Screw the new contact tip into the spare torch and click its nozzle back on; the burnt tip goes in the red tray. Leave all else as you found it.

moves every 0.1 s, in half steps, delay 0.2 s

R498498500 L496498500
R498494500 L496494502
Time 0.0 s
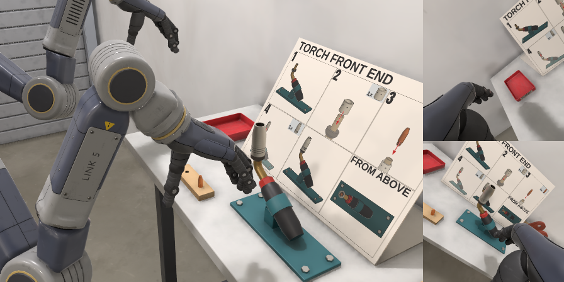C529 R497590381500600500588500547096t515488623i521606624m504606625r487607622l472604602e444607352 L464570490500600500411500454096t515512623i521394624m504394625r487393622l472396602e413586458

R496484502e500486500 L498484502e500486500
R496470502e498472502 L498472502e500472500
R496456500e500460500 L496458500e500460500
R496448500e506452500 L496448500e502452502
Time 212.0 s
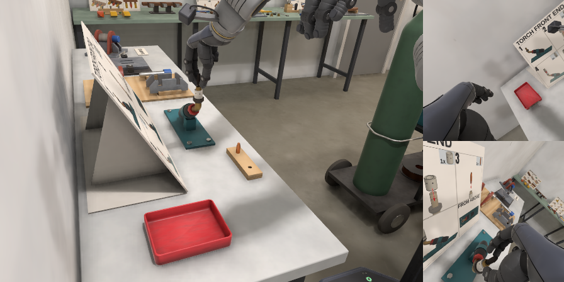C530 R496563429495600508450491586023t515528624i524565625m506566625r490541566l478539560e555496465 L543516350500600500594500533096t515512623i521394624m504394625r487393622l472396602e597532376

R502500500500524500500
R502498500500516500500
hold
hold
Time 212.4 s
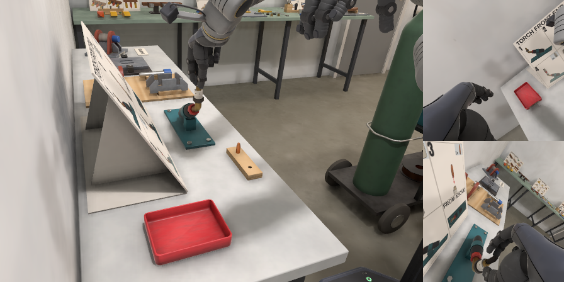C530 R496563429497600508469491595023t515528624i524565625m506566625r490541566l478539560e553499458 L543516350500600500594500533096t515512623i521394624m504394625r487393622l472396602e598532376

hold
Rt500505500i500495500m500495500
R504496499
Ri500495500m500495500
Rt500504500i500495500m500495500
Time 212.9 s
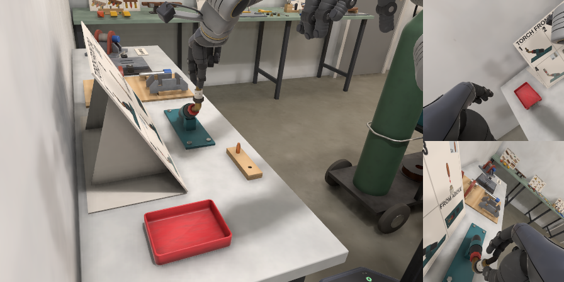C530 R496563429498600508474491596018t515530624i524563625m506563625r490541566l478539560e553499458 L543516350500600500594500533096t515512623i521394624m504394625r487393622l472396602e598532376

Rt500504500i500495500m500495500
Rt500504500i500494500m500495500
Rt500504500i499494500m500494500
Rt500504500i499495500m500499500
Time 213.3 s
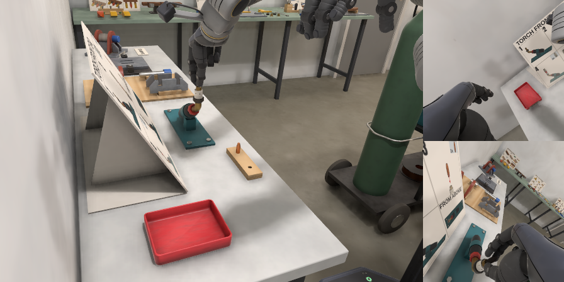C530 R496563429498600508474491596007t515535624i524556626m506557626r490541566l478539560e553499458 L543516350500600500594500533096t515512623i521394624m504394625r487393622l472396602e597532376

R504498497500492500500t500501500i499499500m500498499
R504500497500484500500t500506498i499498499m499496498r500500499l500500499
R504500499500474500500t501509496i499496497m499493496r500500497l501500497e507488521
R504498499500468502500
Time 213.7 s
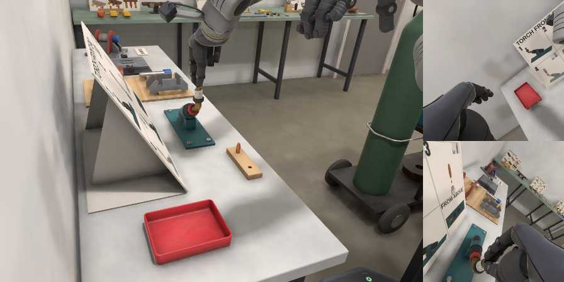C530 R496563429498600508472491596003t515537625i524553626m507556626r490541566l478539560e553499458 L543516350500600500594500533096t515512623i521394624m504394625r487393622l472396602e597532376

R506498499500464502500t500509497i499495498m500493497r500500497l501501497
R506498499500464500500m500494498r500500497l501501497
R506496499500464500500
R506496499500464500500t499510497r500500497l500500498e514486532
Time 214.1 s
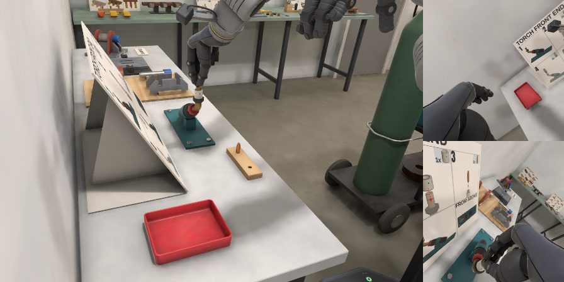C530 R496563429495600508451491587000t516538624i523552625m506555625r490540563l479539557e555496465 L543516350500600500594500533096t515512623i521394624m504394625r487393622l472396602e597532376

R506496501500464500500t498511496i499494498m500493497r500501497l500500498
R504496501500464500500t498512496l500500498
R504496501500464500500t498513495i498493497r500501497l500501498
R504496501500464500500i498494498e518490532
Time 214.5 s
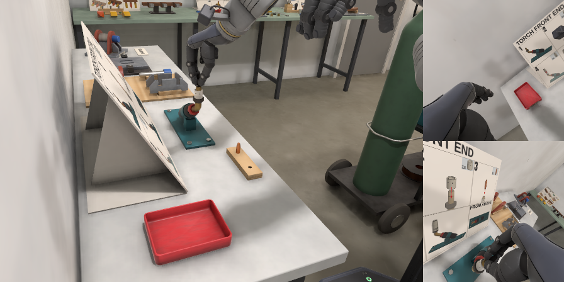C530 R496563429493600506427491567000t517539624i524552625m506554626r490541559l479540553e558493472 L543516350500600500594500533096t515512623i521394624m504394625r487393622l472396602e597532376

R504496501500464500500t498511496i498495498r500501498l500501499
R504496501500464500500t498513496m499492496l500501499e519510536
R504496501500464500500r500501499e519526540
R504496503500464502500r500501499
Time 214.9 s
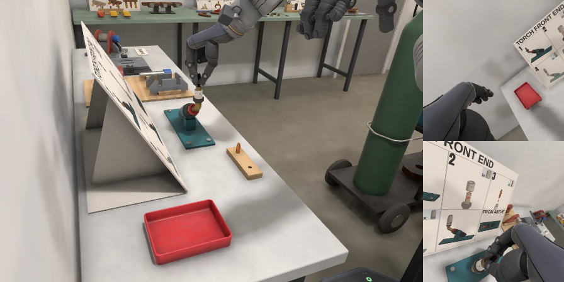C530 R497563429492600504412491547000t517539624i524551625m507554626r490542557l478541552e562492480 L543516350500600500594500533096t515512623i521394624m504394625r487393622l472396602e597532376

R503496504500464502500t497512496
R503496504500466500500
R501496504500466500500
R500496502500464500500e522500525
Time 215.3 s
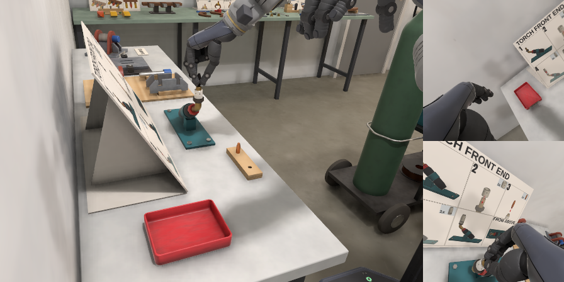C530 R497563429491600502402491518000t517539624i524552625m506554626r490543556l478542551e567495489 L543516350500600500594500533096t515512623i521394624m504394625r487393622l472396602e597532376

R502496502500464500500
R503496504500464500500t496512495
R502496502498464500500
R502496502498464500500e516502516
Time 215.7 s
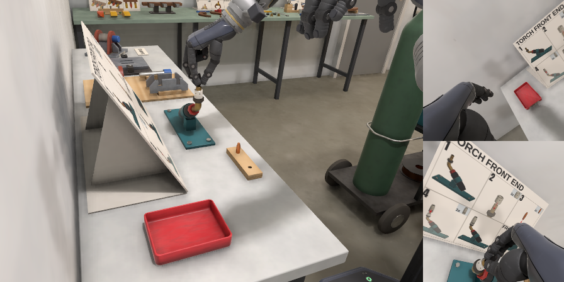C530 R497563429491600500401491494000t517539624i524552625m506554626r490543556l478542551e572495494 L543516350500600500594500533096t515512623i521394624m504394625r487393622l472396602e597532376

R502496502500464500500
R502496502500464500500
R500496502500464500500
R500496502500464500500
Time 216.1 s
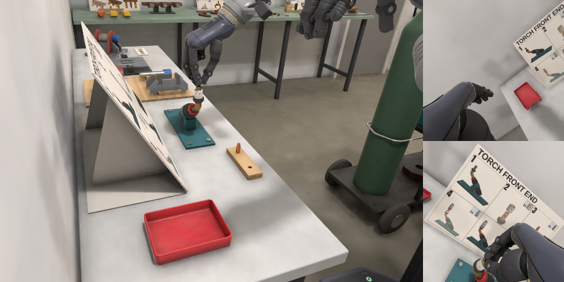C530 R497563430492600497407492464000t516539624i524552625m506554626r490543556l478542551e576496498 L543516350500600500594500533096t515512623i521394624m504394625r487393622l472396602e597532376

R500496502500466500500e505532509
R500496502500466500500
R500496502500464500500t495512495
R500496502498464500500
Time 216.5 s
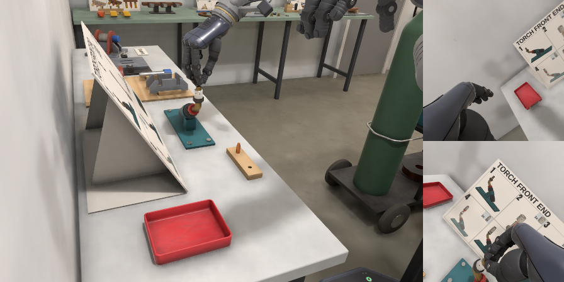C530 R497563430493600496420492440000t516539624i524552625m506554626r490543556l478542551e578502501 L543516350500600500594500533096t515512623i521394624m504394625r487393622l472396602e597532376

R500496502498464500500
R500494502500464500500e486530486
R500494500500464500500
R500496500500464500500
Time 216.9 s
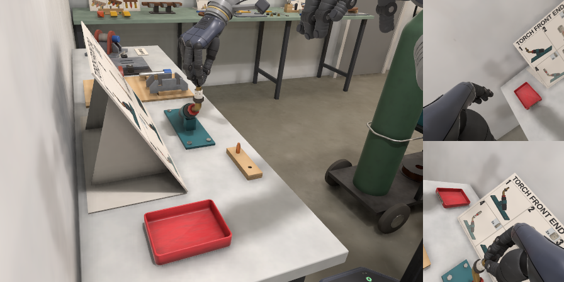C530 R497563430495600493437491423000t516539624i524552625m506554626r490543556l478542551e577511501 L543516350500600500594500533096t515512623i521394624m504394625r487393622l472396602e598532376

R500496502500462500500
R500496502500462500500e476508475
R500496502500464500500
R500496502500464500500
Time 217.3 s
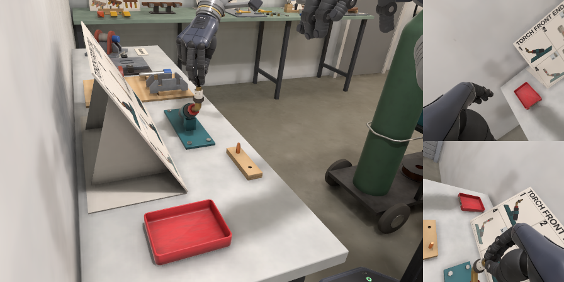C530 R497563430497600492464491407000t515539624i524552625m506554626r490543556l478542551e574516497 L543516350500600500594500533096t515512623i521394624m504394625r487393622l472396602e598532376

R500496500500464500500
R498494500500464500500
R500494500500464498500
R500494500500466500500
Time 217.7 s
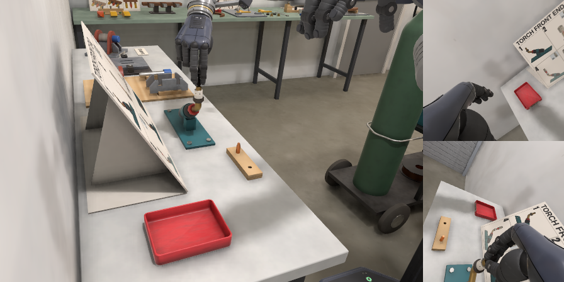C530 R496563430499600491491491401000t515540624i524552625m506555626r490543556l478542551e568517491 L543516350500600500594500533096t515512623i521394624m504394625r487393622l472396602e597532376

R500494498502472500500
R500494498502480500500t495511496
R500494498500490500500
hold
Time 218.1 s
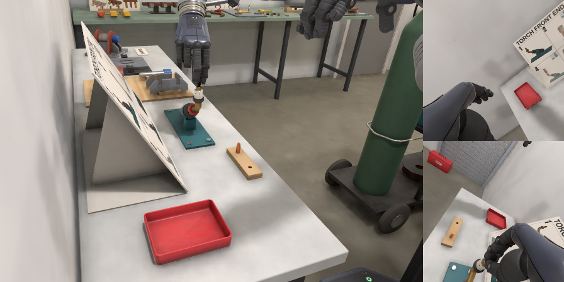C530 R496562431501600492514492401000t515540624i524552625m506555626r490543556l478542551e562516482 L543516350500600500594500533096t515512623i521394624m504394625r487393622l472396602e597532376

R502494498500500500500
R502494498t500511496m500490495
Rt501508497i499495498m500493496
Rt500503499i500498499m500497499
Rt500499500i500501500m499501500
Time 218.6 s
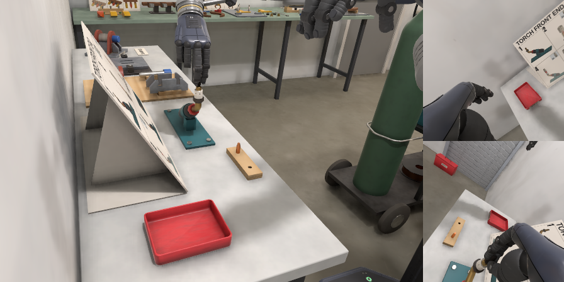C530 R496562430501600492518491402000t511540623i524552625m507555626r490543556l478542551e561516480 L543516350500600500594500533096t515512623i521394624m504394625r487393622l472396602e597532376

Rt500498500i500502500m499502500
Rt500497500i500503500m500503500
Rt500496500i500504500m500504500
Rt502491500i499512499m500509499r500500503l500499504
Rt503492501i499512499r500499504l500499503
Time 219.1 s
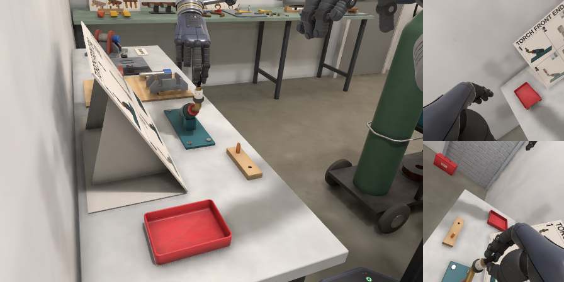C530 R496562431501600491517491402005t511537624i525556626m506558626r490543556l478542551e561516480 L543516350500600500594500533096t515512623i521394624m504394625r487393622l472396602e597532376

Ri499508500r500498507l501498506
Rt502497501i500501501r500499504l500500503
Rt501499500r499501503l500500503
Rm501500500r500500502l500500502
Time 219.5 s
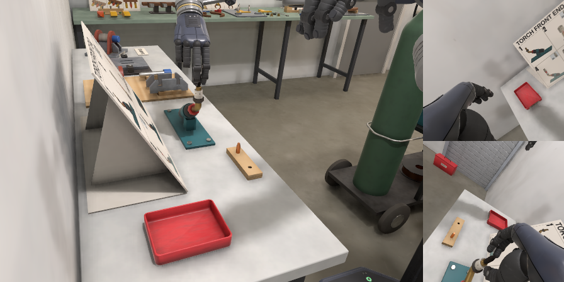C530 R496562430501600492517491402023t514529624i524567625m506566625r490541561l478540556e561516480 L543516350500600500594500533096t515512623i521394624m504394625r487393622l472396602e597532376

Rr500500502
R504498499500508500500e503492508
R504498497500516500500r500499501l501500501e508494517
R504498499500526500500r500499501
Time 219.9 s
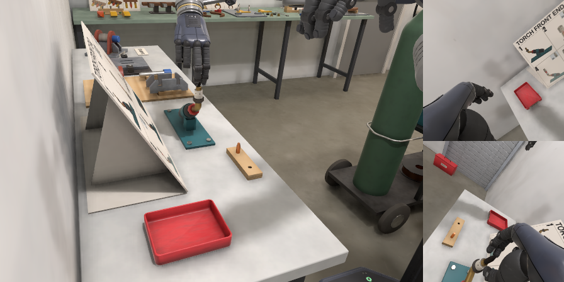C530 R496562430501600492517491402022t514528624i524565626m506566625r490541564l478540558e561516480 L543516350500600500594500533096t515512623i521394624m504394625r487393622l472396602e597532376

R504498499500532500500
R504498499500536500500r500500501l500499501
R504498497500536500500r500500501
R504496497498536502500
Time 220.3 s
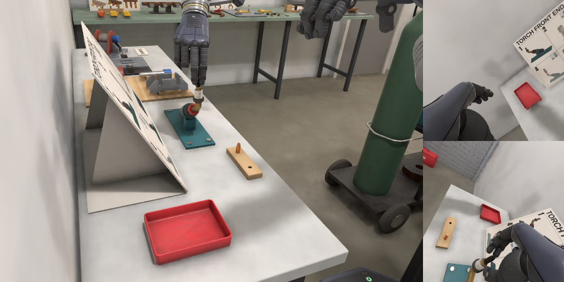C530 R496562430500600492499492400022t514528624i524565626m507566625r490540565l479540559e565515486 L543516350500600500594500533096t515512623i521394624m504394625r487393622l472396602e597532376

R504496497498536502500
R506498499500536500500e524490527
R506500499500536500500
R504498499500536500500
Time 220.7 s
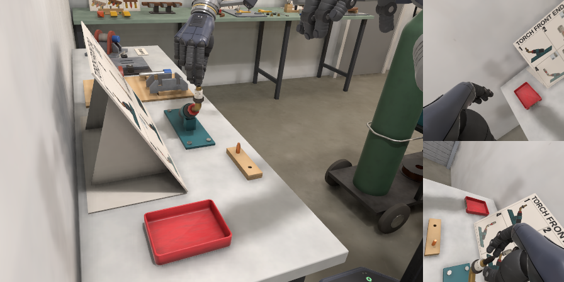C530 R496562430497600491468491406022t514528624i524565626m507566625r490540566l479539560e571517494 L543516350500600500594500533096t515512623i521394624m504394625r487393622l472396602e597532376

R504500497500536500500
R504500497502536502500e514474514
R504498499500536502500
R504498497500536500500e507460507 Le500500500
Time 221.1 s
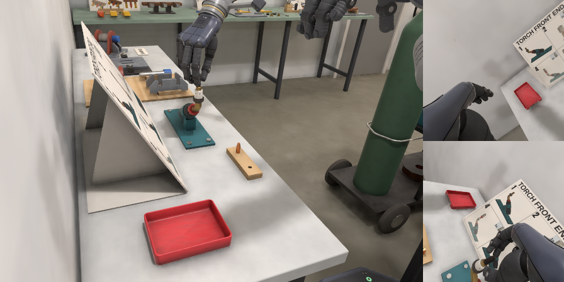C530 R496562430495600493444491418022t514528624i524565626m507566625r490540566l479539560e576513499 L543516350500600500594500533096t515512623i521394624m504394625r487393622l472396602e597532376

R506498497500536500500
R503498496500536500500
R504498497500538500500
R503498496500538500500e492450485
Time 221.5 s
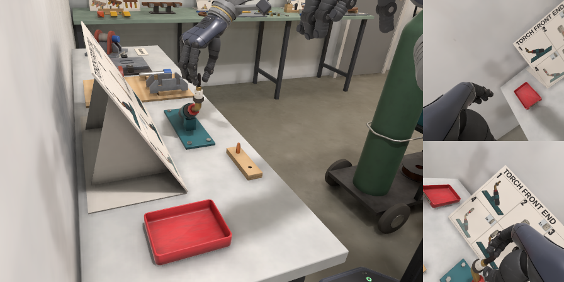C530 R496562430493600495426491433022t514528624i524565626m507566625r490540566l479539560e578504501 L543516350500600500594500533096t515512623i521394624m504394625r487393622l472396602e598532376

R505498495500536500500
R504498497500536500500e490482487
R504498497500536500500e489504491
R504498497500538500500
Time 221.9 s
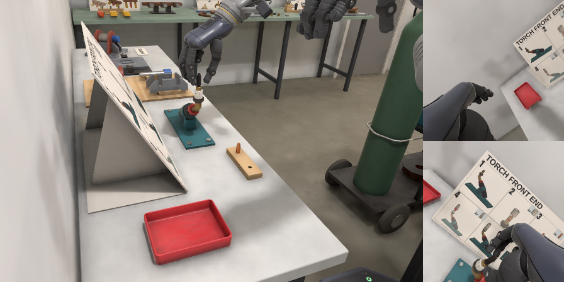C530 R497562430492600497409492459022t514528624i524565626m507566625r490540566l479539560e577494499 L543516350500600500594500533096t515512623i521394624m504394625r487393622l472396602e597532376

R502498498500538500500
R504498497500536500500
R504498497500536500500
R502496498500536502500e479496477
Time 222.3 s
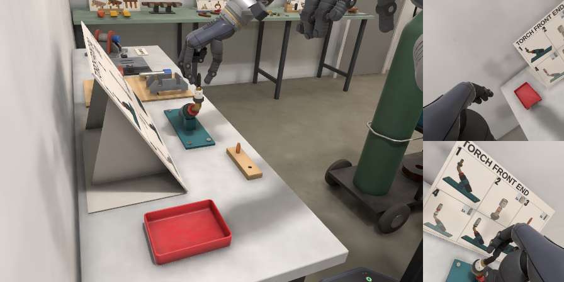C530 R497562430492600499401492486022t514528624i524565626m507566625r490540566l479539560e574494496 L543516350500600500594500533096t515512623i521394624m504394625r487393622l472396602e597532376

R502498498500536502500
R504498497500536500500
R504500497500536500500e473500465
R502500498500536500500
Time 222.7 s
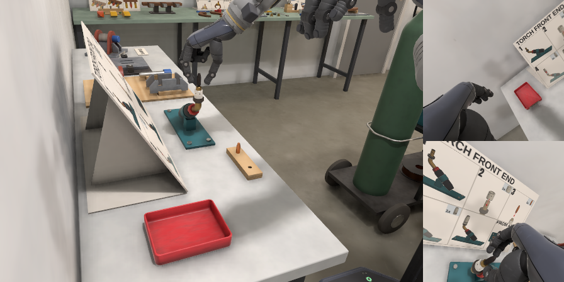C530 R496562430491600501401491510022t514528624i524565626m507566625r490540566l479539560e570494491 L543516350500600500594500533096t515512623i521394624m504394625r487393622l472396602e597532376

R502498498500536500500
R504498497500536500500
R504498497502538500500e474502459
R502500498502536500500
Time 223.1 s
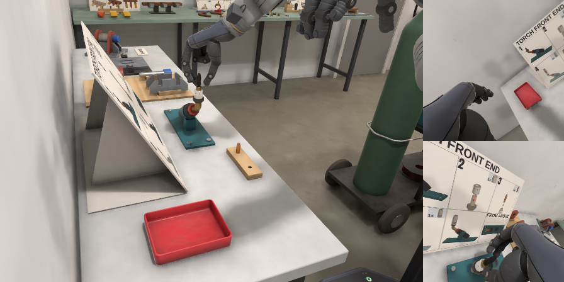C530 R496562430491600503409491540022t514528624i524565626m507566625r490540566l479539560e565494485 L543516350500600500594500533096t515512623i521394624m504394625r487393622l472396602e597532376

R500498498500536500500
R502498498500536500500
R502498498500536500500e480504458
R502498498500536500500
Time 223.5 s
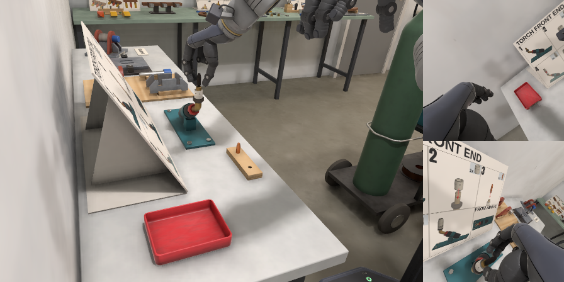C530 R496562430493600505424491564022t514528624i524565626m507566625r490540566l479539560e560495477 L543516350500600500594500533096t515512623i521394624m504394625r487393622l472396602e597532376

R504498497502536500500e482502454
R504500497502536500500
R500498498500536500500
R500498498500536500500
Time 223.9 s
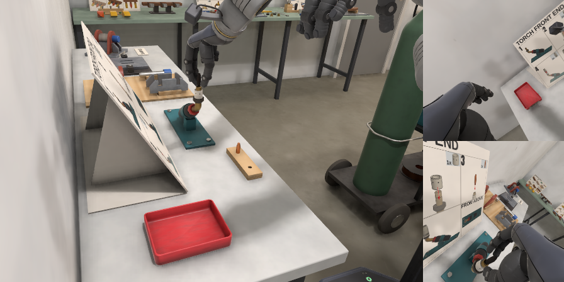C530 R496563429495600508444491582022t514528624i524565626m507566625r490540566l479539560e556496468 L543516350500600500594500533096t515512623i521394624m504394625r487393622l472396602e597532376

R502498498500534500500e489510461
R504498497500528500500
R504498497500520500500
hold
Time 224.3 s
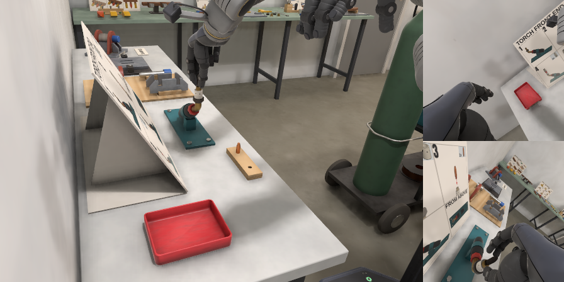C530 R496563429497600508468491594022t514528624i524565626m507566625r490540566l479539560e554498460 L543516350500600500594500533096t515512623i521394624m504394625r487393622l472396602e597532376

R504498499
hold
hold
Rt501504500i500494500m500496500
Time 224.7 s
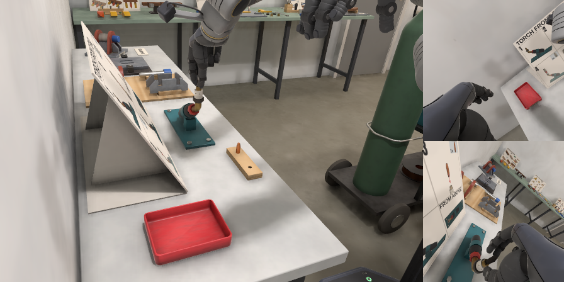C530 R496563429498600508474491596022t514528624i524565626m507566625r490540566l479539560e553499458 L543516350500600500594500533096t515512623i521394624m504394625r487393622l472396602e597532376

Rt501505500i500493500m500495500
Ri500493499m500495500
Rt500504500i500493499m500495500
Rt500504500i500494500m500495500
Rt500504500m500495500
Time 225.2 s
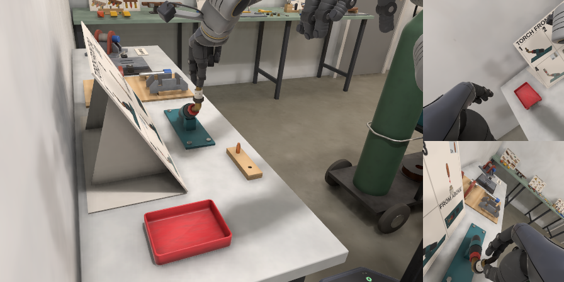C530 R496563429498600508474491596013t515533624i524559626m507561625r490540566l479539560e553499458 L543516350500600500594500533096t515512623i521394624m504394625r487393622l472396602e597532376

Rt500504500i500495500m500495500
Rt500504500m500495500
Rt500503499i499497499m499498499
Rt501509497i498496498m499496497r500500498l500501498
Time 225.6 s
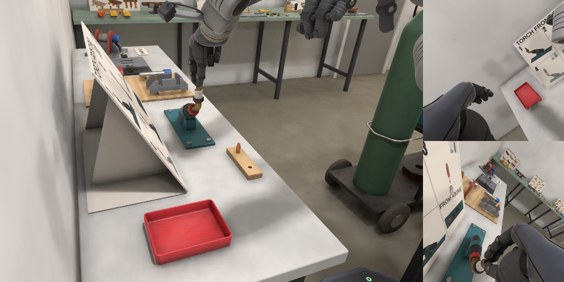C530 R496563429498600508474491596004t515536625i524553626m507556626r490540566l479539560e553499458 L543516350500600500594500533096t515512623i521394624m504394625r487393622l472396602e597532376

Rt501514494i498495497m499494495r500500497l501500497
Rt501512496m500495497l501501497
Rt500509497i499496499r500500497l501501497
Rm500494498r500500497
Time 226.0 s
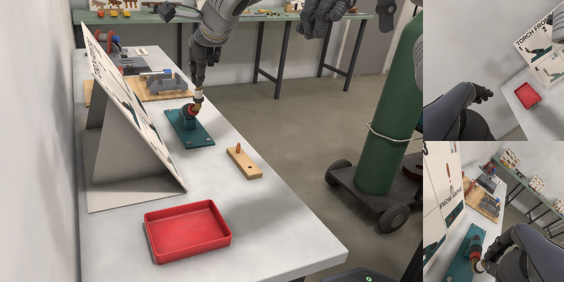C530 R496563429498600508474491596000t515538624i524551625m506555625r490540564l479539558e553499458 L543516350500600500594500533096t515512623i521394624m504394625r487393622l472396602e597532376

Rl500500498
Rr500500497l500500498
hold
Rr500501497l500501498
hold
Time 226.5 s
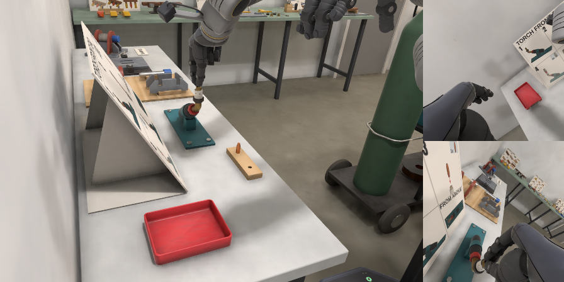C530 R496563429498600508474491596000t515538624i524550625m507555625r490540560l479540555e553499458 L543516350500600500594500533096t515512623i521394624m504394625r487393622l472396602e597532376

R504498499500494500500
R504498499500484500500r499501498l500501498
R504498499500474500500
R504498499500468502500
R504496499500464502500e510484529
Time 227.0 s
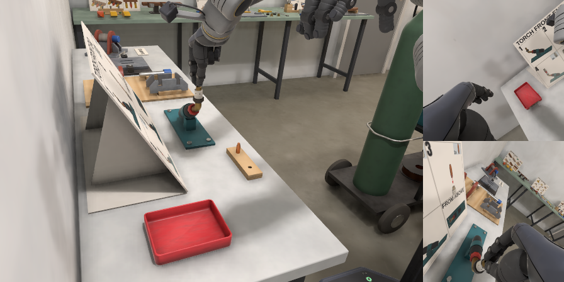C530 R496563429497600508468491594000t515538624i524551625m507555625r490541557l478541552e553499460 L543516350500600500594500533096t515512623i521394624m504394625r487393622l472396602e597532376

R504496499500464500500
R504496499500464500500
R504496501500464500500
R504496501500464500500e514488530
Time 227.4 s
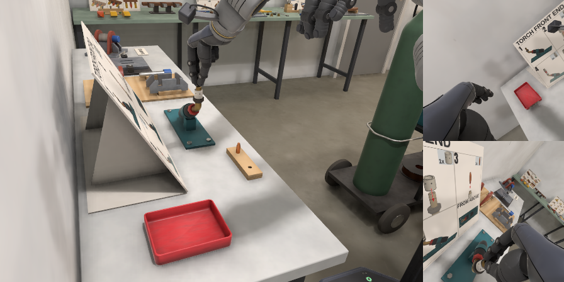C530 R496563429495600507445491583000t516538624i524551625m507555625r490542556l478542551e556496467 L543516350500600500594500533096t515512623i521394624m504394625r487393622l472396602e597532376

R504496499500464500500
R506496501500464500500t499512496r500501500
R504494501500464500500t499513495i499495498m499494497
R504494501500464500500t499514495m499493497e521490534
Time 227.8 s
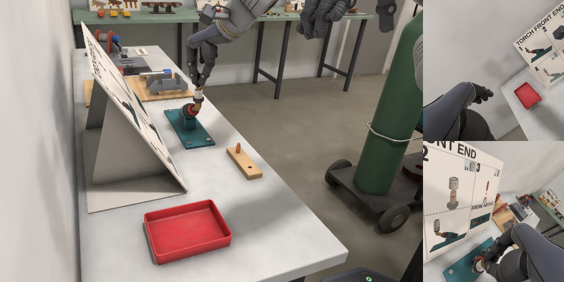C530 R496563429494600506427491567000t516538624i524551625m507555625r490542556l478542551e559493474 L543516350500600500594500533096t515512623i521394624m504394625r487393622l472396602e597532376

R504496501500464502500
R504496501500464502500e521512538
R502496502500464500500e522526542
R503496504500464500500
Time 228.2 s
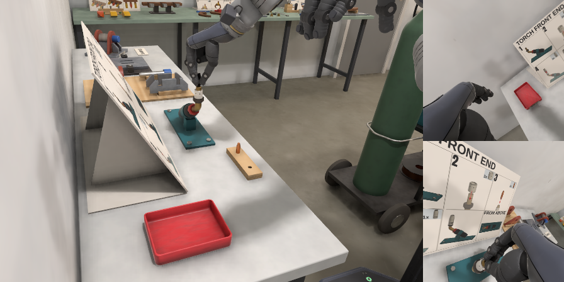C530 R496563429492600504411491545000t516539624i524550625m506554625r490543556l478542551e563492482 L543516350500600500594500533096t515512623i521394624m504394625r487393622l472396602e597532376

R503496504500464500500
R501496504500464500500
R500496502500464500500
R502496502500466500500
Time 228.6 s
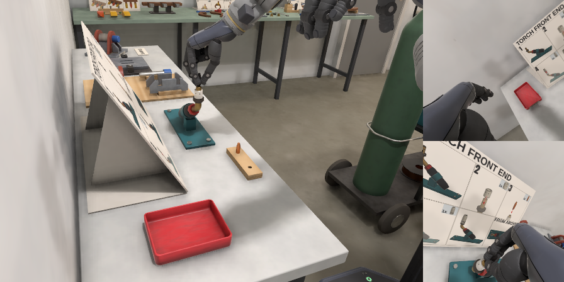C530 R497563429492600502401491515000t516539624i524550625m506554625r490543556l478542551e568495490 L543516350500600500594500533096t515512623i521394624m504394625r487393622l472396602e597532376

R502498502498464500500e519502520
R502500502498464500500
R502498502500464500500t497512496m500492496
R500498502500464500500
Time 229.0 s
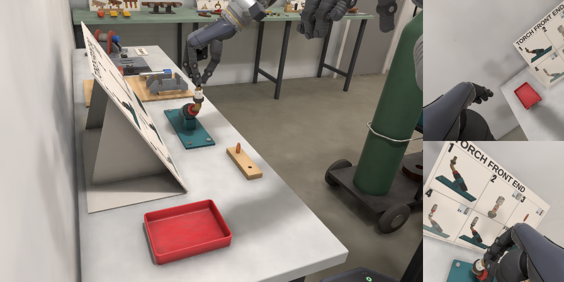C530 R497562430492600499401492487000t516540624i524550625m506555625r490543556l478542551e573496496 L543516350500600500594500533096t515512623i521394624m504394625r487393622l472396602e597532376

R500498502500464500500
R502496502500464500500e510514511
R500496502498464500500
R500498502498464500500
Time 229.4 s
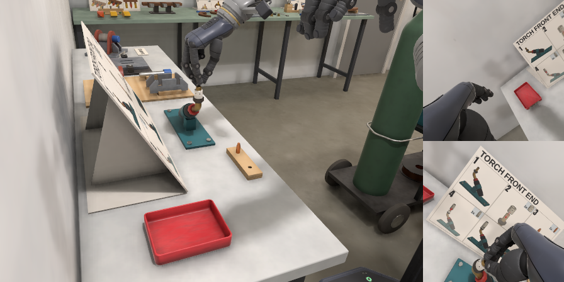C530 R497562430492600497407492464000t516539624i524550625m506555625r490543556l478542551e577498499 L543516350500600500594500533096t515512623i521394624m504394625r487393622l472396602e597532376

R502498500500464500500
R502498500500464500500
R502498498500464500500e491536493
R502500498500464500500
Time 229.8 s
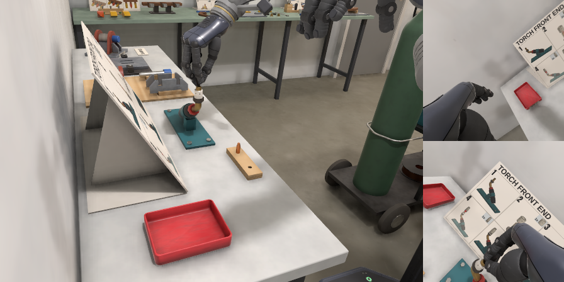C530 R497562430493600495423491437000t516540624i524550625m506555625r490543556l478542551e578505501 L543516350500600500594500533096t515512623i521394624m504394625r487393622l472396602e597532376

R502500498500464500500
R504500497500464500500
R504500499500462500500
R502498500500462502500e477512477
